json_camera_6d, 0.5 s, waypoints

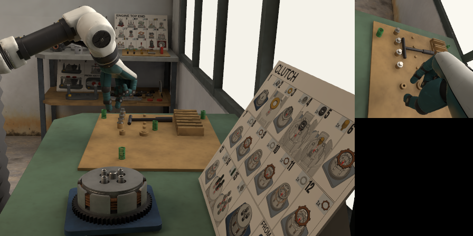R -170 -35 1103, -8 96 27, 44 -21 87, 12, tips 15 28 124, 15 66 126, 6 43 74, -10 41 66, -22 39 60. Base. Camera 1175, 4 -96 -28
{"arm": {"position": [-0.170, -0.035, 1.103], "rotation": [-0.894, -0.188, 0.406, 0.440, -0.205, 0.874], "gripper": 0.012, "thumb": [0.015, 0.028, 0.124], "index": [0.015, 0.066, 0.126], "middle": [0.006, 0.043, 0.074], "ring": [-0.010, 0.041, 0.066], "little": [-0.022, 0.039, 0.060]}, "base": [0.000, 0.000, 0.000]}

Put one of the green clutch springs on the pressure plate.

{"arm": {"position": [-0.228, -0.061, 1.282], "rotation": [-0.999, -0.027, -0.038, -0.029, -0.277, 0.961], "gripper": 0.012, "thumb": [0.015, 0.028, 0.124], "index": [0.014, 0.066, 0.126], "middle": [0.006, 0.043, 0.074], "ring": [-0.010, 0.041, 0.066], "little": [-0.022, 0.039, 0.060]}, "base": [0.000, 0.000, 0.000]}
